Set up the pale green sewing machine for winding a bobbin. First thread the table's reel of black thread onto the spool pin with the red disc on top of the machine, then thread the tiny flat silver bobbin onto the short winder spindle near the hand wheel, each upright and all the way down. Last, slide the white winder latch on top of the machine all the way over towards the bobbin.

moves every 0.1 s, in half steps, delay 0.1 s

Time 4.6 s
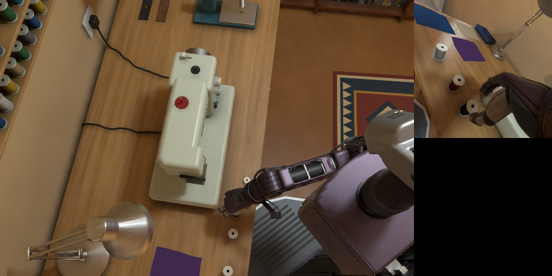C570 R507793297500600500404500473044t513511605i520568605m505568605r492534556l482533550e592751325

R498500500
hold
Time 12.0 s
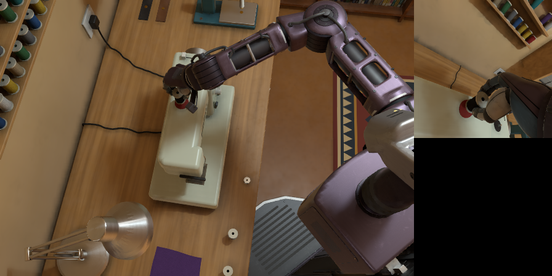C570 R470729364500600501413500549023t512520604i520557606m506555605r491536547l482535543e554676376

R500510498
R500510498
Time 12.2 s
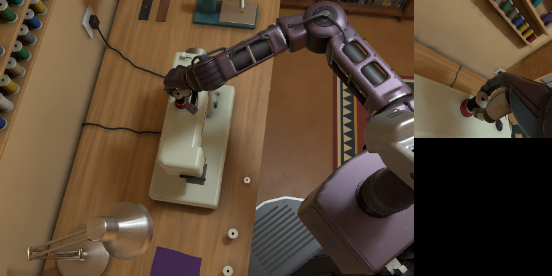C570 R470731364500600501413500549023t512520604i520557606m506555605r491536547l482535543e554677376

R499512496
R500512498
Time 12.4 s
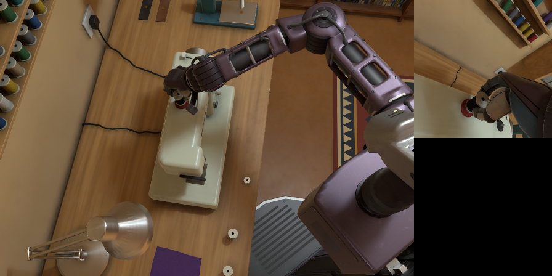C570 R470732364500600501413500549023t512520604i519557606m506555605r491536547l482535543e554678375

R500512498
R500512498
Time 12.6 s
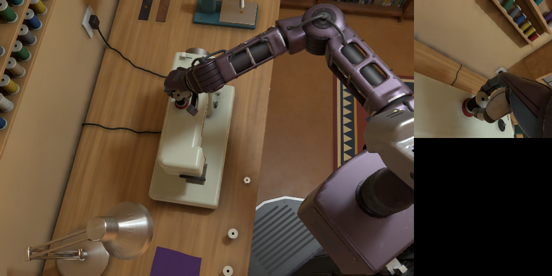C570 R470733365500600501413500549023t512520604i519557606m506555605r491536547l482535543e554679375

R501510496
R501506496
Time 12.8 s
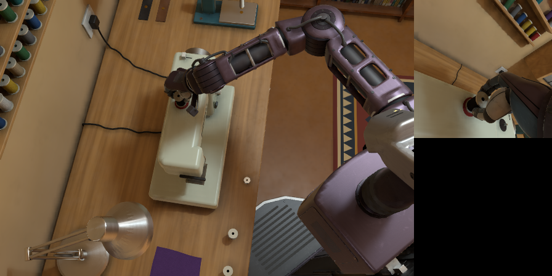C570 R470734365500600501413500549023t512520604i519557605m506555605r491536547l482535543e554680375

hold
R499498496
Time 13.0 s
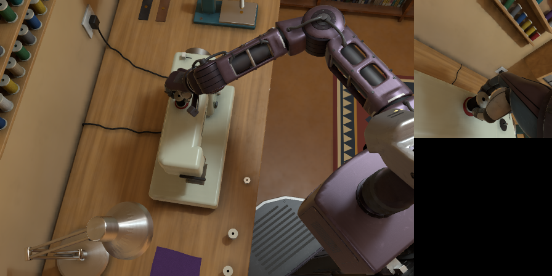C570 R470735365500600501413499549023t512520604i519557605m506555605r491536547l482535543e554680375

hold
hold
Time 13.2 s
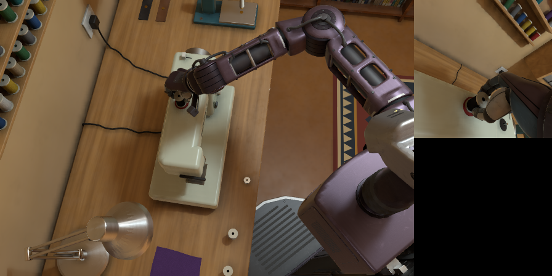C570 R470734364500600501413500549023t512520604i519557605m506555605r491536547l482535543e554680375

R500500498
hold
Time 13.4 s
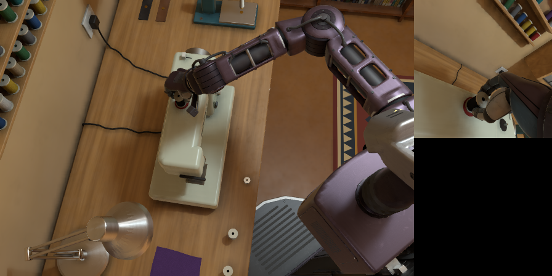C570 R470734364500600501413500549023t512520604i519557605m506555605r491536547l482535543e554680375

hold
Rt502510498i499493498m500498500
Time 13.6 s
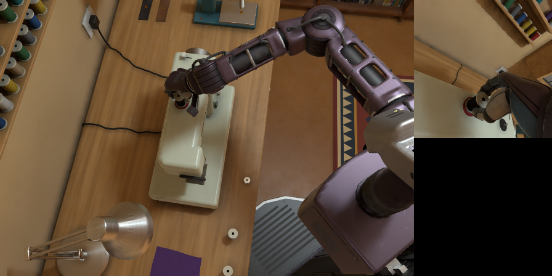C570 R470734365500600501413500549023t512520604i519557605m506555605r491536547l482535543e554680375

Rt501503500i500498500m500499500
Rt500499500i500501500m500501500
Rt500497500i500503500m500503500
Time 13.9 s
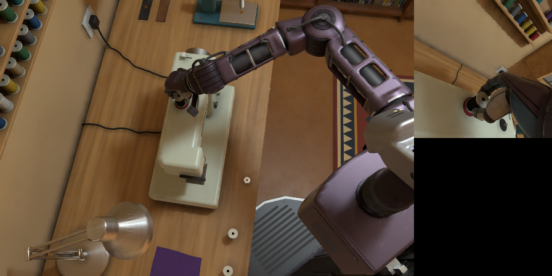C570 R470734365500600501413500549024t513520605i520557606m506555605r491536547l482535543e554680375

R499500496t500495500i500505500m500505500
Rt500491500i500509500m500511500r500500503l501498502
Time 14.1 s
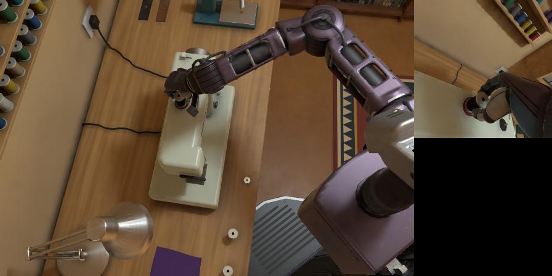C570 R470734365500600501413500549027t512518605i520559606m506557605r491536547l482535543e554680375

Rt500495500i500507500m500508500r500499503l500499502
Rr500498505l500498505
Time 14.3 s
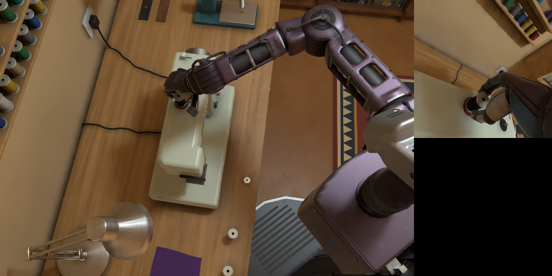C570 R470734364500600501413500549035t512514605i520563606m506561605r491536547l482535543e554680375

Rr500499503l500499503
hold
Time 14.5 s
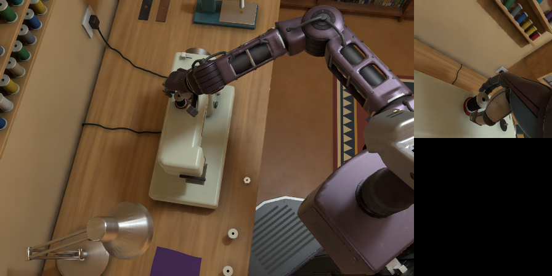C570 R470734364500600501413500549042t512512605i520567606m506566605r491534550l482534546e554680375

R500496498r500500502l501500501
R502478498
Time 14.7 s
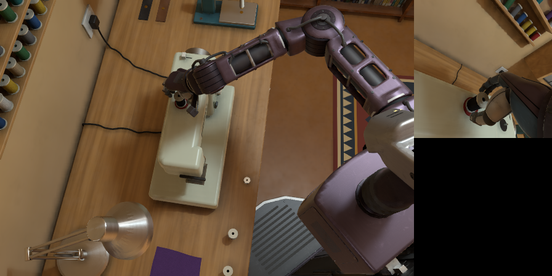C570 R470734364500600501413500549042t512512605i520567606m506566605r491534552l482533547e554680375

R505460495l500500501
R530456485r500500502l500500501
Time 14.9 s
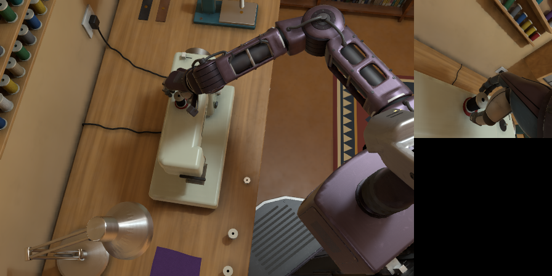C570 R470733365500600501413500549042t512512605i520567606m506566605r491534553l482533548e554679375

R559470475i500499500l500500501
R584498467500502500500l500500501
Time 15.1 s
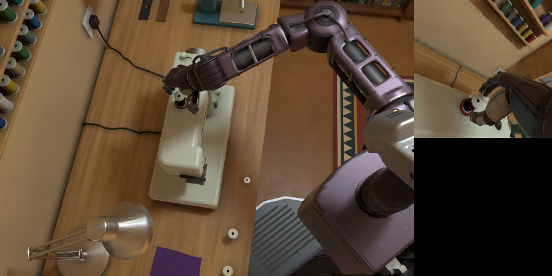C570 R472729364500600501413500549042t512512605i520567606m506566605r491534554l482533548e556677376

R595526461t500502500e556498524
R600546456498504498500t500501500l501500501e552494520
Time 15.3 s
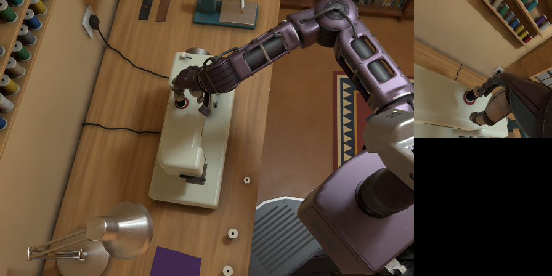C570 R479727361500600501413499549042t512512605i520566606m506566605r491534555l482533549e561676379

R598552454498504498500t500502500i500499500m500499500e543492516
R592560453500504498500t500501500e530498511
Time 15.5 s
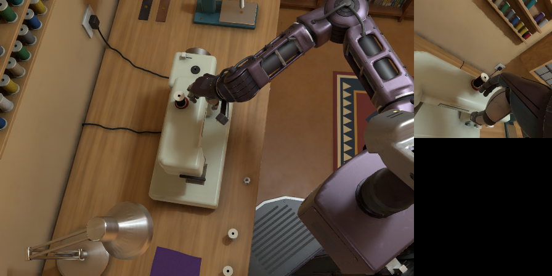C570 R489732357499600501413499550041t512513605i520566606m506566605r491534555l482533550e567676381

R586568452500504498500
R577574449i500499500e502524498
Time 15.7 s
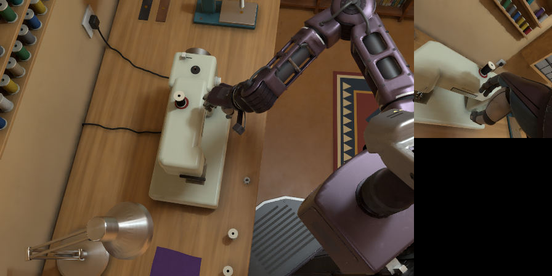C570 R499737353499600501414499551040t513513605i520566606m506566605r491534555l482533550e570676382

R569582447500504498500t500501500i500498500e487534494
R552590445i500499500m500499500e478554489
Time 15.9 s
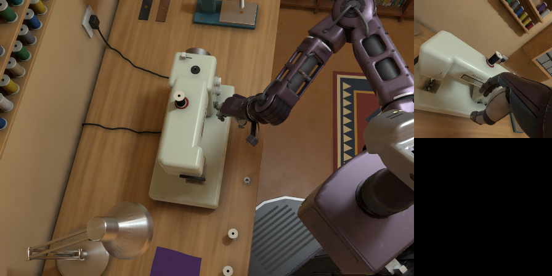C570 R507745348500600500415500552039t513513605i520565606m506565605r491534555l482533550e571679382

R540598443498504500500i500499500e481586483
R526602445t500501500m500499500e480596473
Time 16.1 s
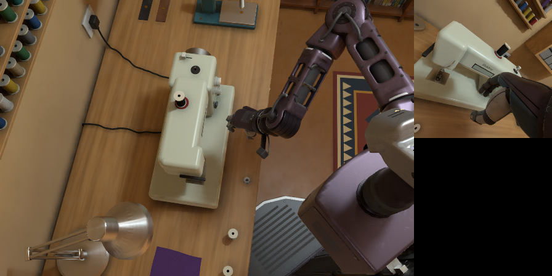C570 R513753343500600500415500553038t513514605i520564606m506565605r491534555l482533550e569684381

R514604447500504500500i500498500e476598465
R506604448t500501500i500499500m500499500e469590456
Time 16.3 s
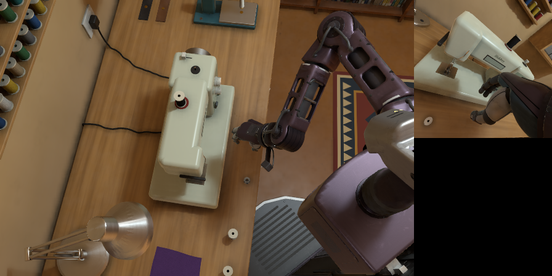C570 R516764337500600499416500554037t513514605i520564606m506564605r491534555l482533550e567693379

R502606449500504498500e470586452
R499604454500502500500
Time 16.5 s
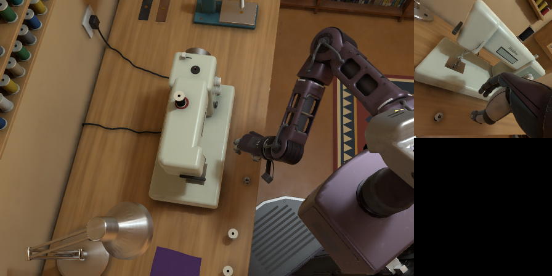C570 R517774333500600500417500555036t513515605i520563606m506564605r491534555l482533550e564702375

R499602458e510592450
R501590469e533588452
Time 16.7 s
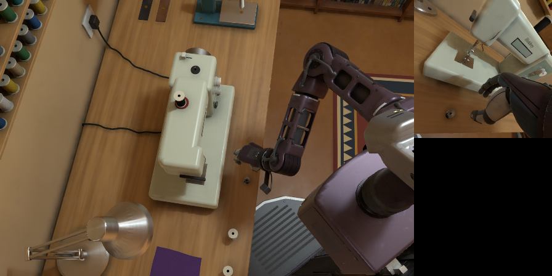C570 R516785328500600500417501556035t513515605i520563606m506564605r491534555l482533550e562711370

R503578479e546578456
R500560490e541558467
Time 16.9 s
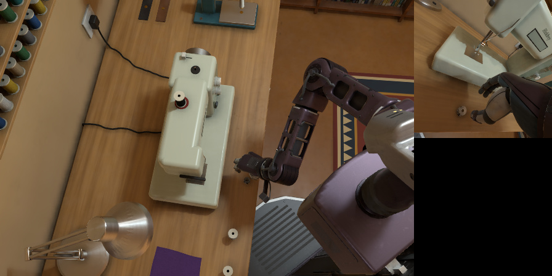C570 R517794324500600500417501556035t513515605i520563606m506563605r491534555l482533550e565720365

R499544496e534542474
R498522498e522524486
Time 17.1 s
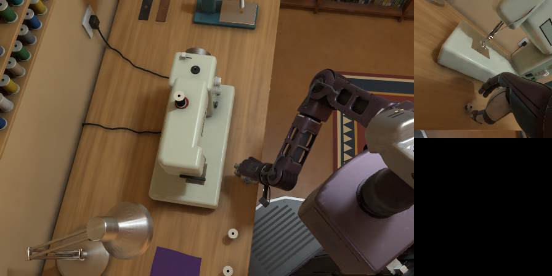C570 R517801323500600500417500556035t513515605i520563606m506563605r491534555l482533550e569726361

R500508500
hold
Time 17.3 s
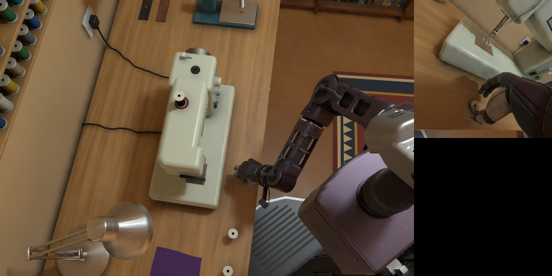C570 R517803323500600500417500556035t513515605i520563606m506563605r491534555l482533550e571729360

hold
hold
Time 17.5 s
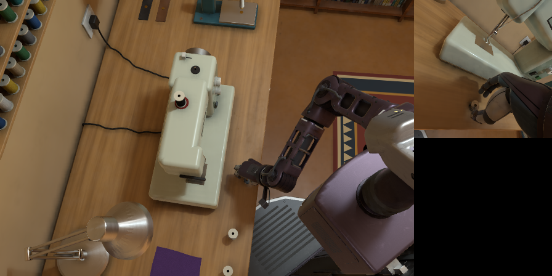C570 R517804323500600500417500556035t513515605i520563606m506563605r491534555l482533550e572729360

R498514500t500501500i500499500m500499500
R498526502
R498530500t500505499i500496499m500498500
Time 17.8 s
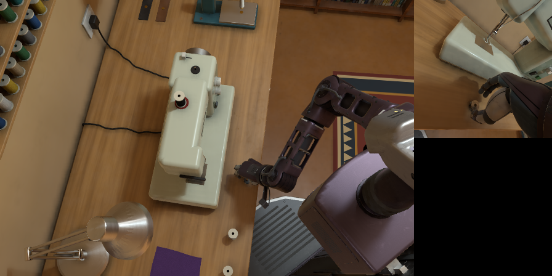C570 R517804323500600500417500556035t513515605i520563606m506563605r491534555l482533550e572729359

R500524500t500503500i500498500m500497500
R500514500t500505499i500497499
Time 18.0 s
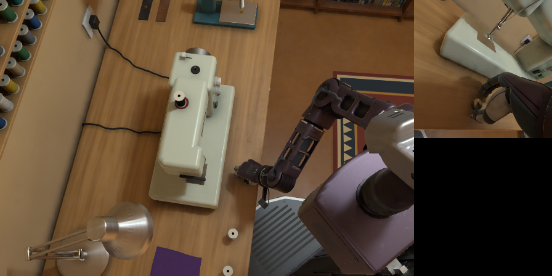C570 R517808324500600500417500556032t513517604i520561605m505562605r491534555l482533550e572731358

Rt500499500i501500500m499500500
Rt500499500m500500501
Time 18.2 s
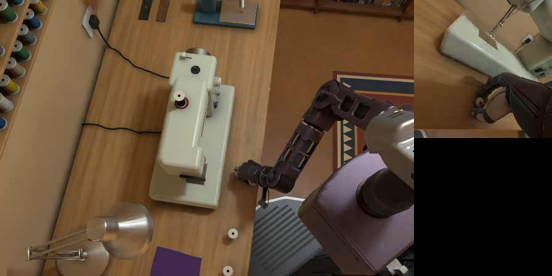C570 R517809324500600500417500556029t513519604i520560605m505560605r491534555l482533550e572731357

Rt500503500i500496500m500496500
hold
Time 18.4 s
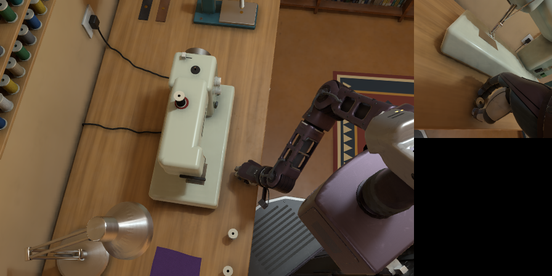C570 R517809324500600500417500556028t513519604i520559605m505560605r491534555l482533550e572731357

R500502498t500504500i500496500m500495500
Rt500504500i500496500m500495500
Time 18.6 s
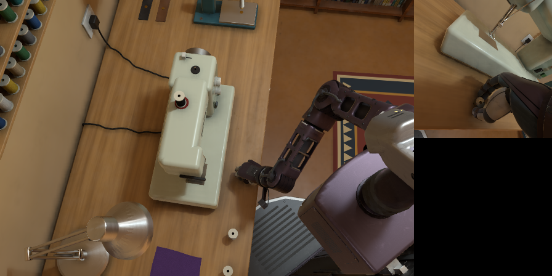C570 R517809324500600500417500556023t513521604i520556605m505557605r491534555l482533550e572731357

Ri500496500m500495500
Rt500504500i500496500m500495500
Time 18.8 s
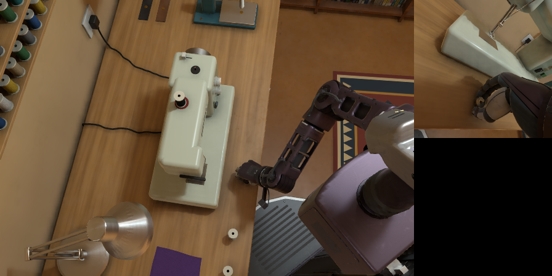C570 R517809324500600500417500556020t513522604i520554605m505554605r491534555l482533550e572731357

Rt500505500i500496500m500495500
R498500500t500501500i500496500m500499500
R498484500502502500500t500502500i500498500m500499500
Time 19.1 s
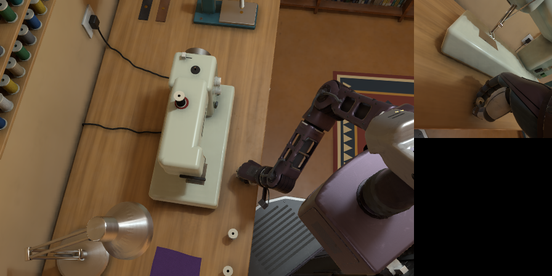C570 R517809324500600500417500556017t513522605i520551605m505551606r491534555l482533550e572731357

R498464502t501508498i499498499m500497498e494484515
R495434505t501513496i499496498m500494497r500500498l500500498e492470530
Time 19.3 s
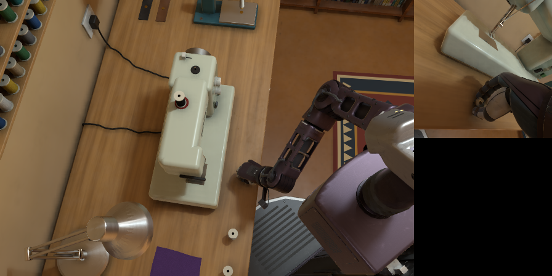C570 R517808324500600500417500556017t512521605i520550606m505551606r491534555l482533550e572731358

R492414511t501516496i499494498m500493497e494458537
R485400523t501514496r500500497e495448543
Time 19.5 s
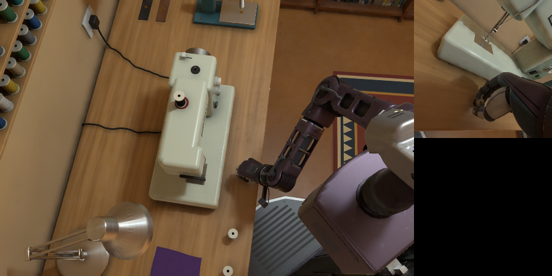C570 R517803324500600500418500557015t513523604i520550605m505551605r491534555l482533550e572728360

R479398534l501500498e493440546
R474396541i498494498r500500498e480420552
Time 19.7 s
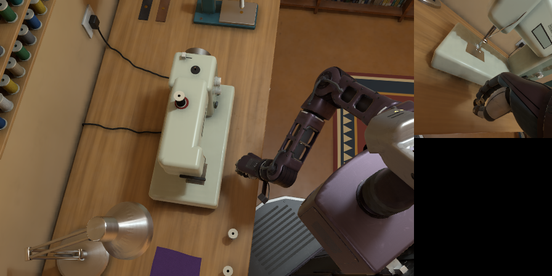C570 R515793326500600500418500557014t513524604i521550605m506551605r491534553l482533548e571723365

R472396543r500500498l501500498e470404551
R473396545e477402546
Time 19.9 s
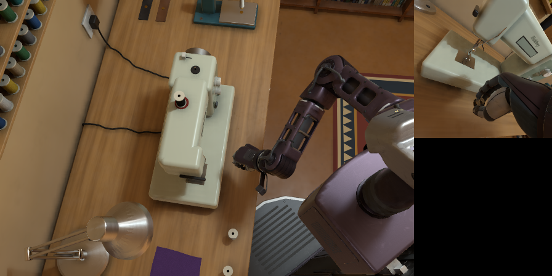C570 R513783330500600500418500557014t513524604i520550605m506551605r491534552l483533547e570716369

R475398544r500500498l500500498e482398539
R474396542e477378534
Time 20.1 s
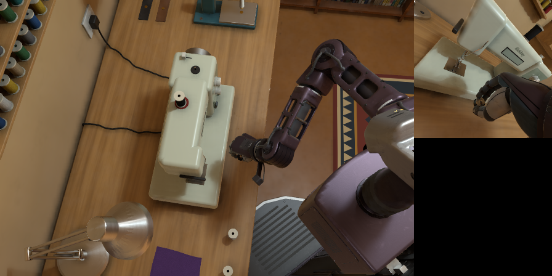C570 R510772335500600500418500557014t513524604i520550605m506551605r492534551l483533546e567707374

R473396545r500501498l500500498e471356525
R469400547e484358517
